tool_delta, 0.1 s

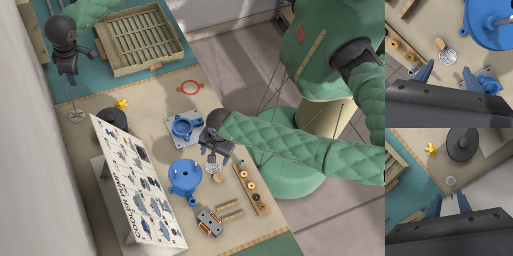R -336 1081 865, 0 100 0, 0 0 -100, 36. L 132 1234 664, 0 100 0, -88 0 48, 70. Base. Camera 1306, 4 85 53, 100 -5 0

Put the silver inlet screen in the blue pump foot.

R500500500 L502498514500500493500 B500500500
